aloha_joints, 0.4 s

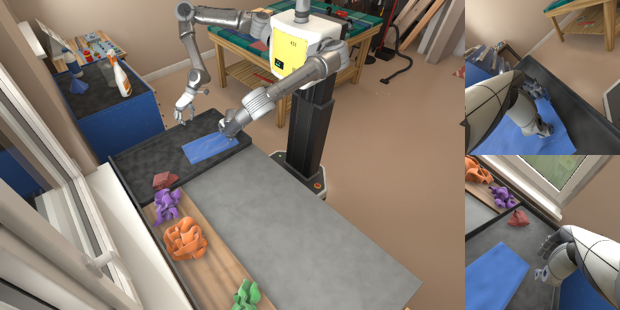R joints 92 64 -125 124 24 -50 114, 604 -228 184, 0 0 -100, 100 0 0, 30, tips 15 28 134, 25 74 135, 7 74 135, -11 74 132. L joints 84 13 -124 87 -42 2 121, 406 -149 22, 0 -1 -100, 17 99 -1, 71, tips 12 -10 134, 25 -96 136, 7 -97 135, -11 -92 132. Torso joints 796. Base. Camera 1026 860 1061, -37 -59 -72, -81 59 -7
[1.466, 0.233, -2.171, 1.524, -0.729, 0.042, 2.114, 0.69, 0.012, -0.010, 0.134, 0.025, -0.096, 0.136, 0.007, -0.097, 0.135, -0.011, -0.092, 0.132, 1.599, 1.122, -2.177, 2.161, 0.411, -0.871, 1.996, 0.29, 0.015, 0.028, 0.134, 0.025, 0.074, 0.135, 0.007, 0.074, 0.135, -0.011, 0.074, 0.132, 0.796, 0.000, 0.000, 0.000]

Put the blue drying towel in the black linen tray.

[1.461, 0.245, -2.174, 1.530, -0.732, 0.044, 2.107, 0.79, 0.011, -0.002, 0.134, 0.025, -0.101, 0.136, 0.007, -0.101, 0.136, -0.011, -0.101, 0.132, 1.599, 1.122, -2.177, 2.161, 0.412, -0.871, 1.996, 0.30, 0.014, 0.027, 0.134, 0.025, 0.074, 0.135, 0.007, 0.075, 0.135, -0.011, 0.074, 0.132, 0.796, 0.000, 0.000, 0.000]
